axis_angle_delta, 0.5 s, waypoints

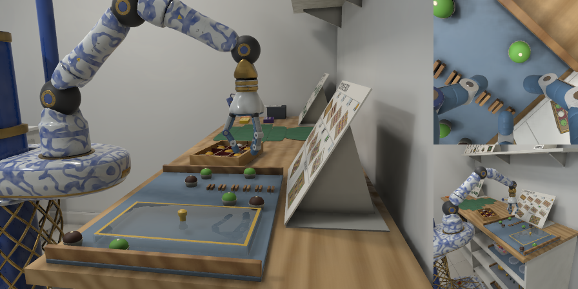R 609 -25 101, 0 1 -100, 99 13 0, 43, tips 0 -30 147, 25 15 147, -25 15 147. Base. Camera 729 -1019 307, -20 96 -19, 98 19 -4

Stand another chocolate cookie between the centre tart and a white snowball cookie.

position: 3.6 -18.1 -0.9; rotation: -0.02 -0.04 1.00 13.6; gripper: 4.3; thumb: 0.0 0.0 0.0; index: 0.0 0.0 0.0; middle: 0.0 0.0 0.0
base: 0.0 0.0 0.0
